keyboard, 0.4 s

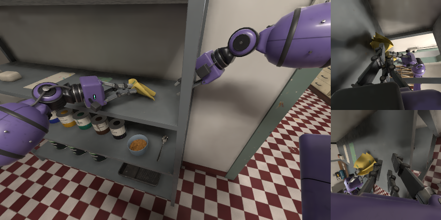R 67 248 471, -61 72 33, 58 69 -43, 22. L -149 248 461, 82 17 55, 14 -99 9, 0. Camera 1232, 0 62 78, 100 0 0

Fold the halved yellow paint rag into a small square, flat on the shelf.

L> a6 f1 s4 j1
